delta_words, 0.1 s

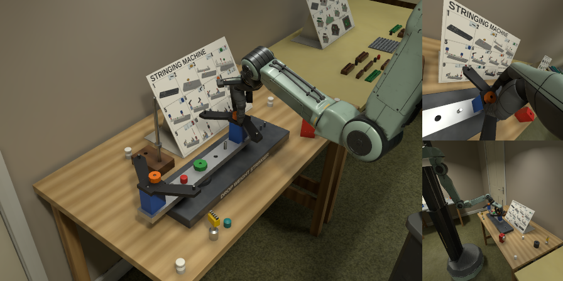R 88 708 1107, 0 100 0, -15 0 99, 20, tips 19 29 148, 21 81 150, 8 54 83, -13 51 74. Base. Camera 895, 0 59 81, 100 -1 0

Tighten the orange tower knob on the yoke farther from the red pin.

R right 0 close 8t482507500i517493500m500500499r500500499 B500500500
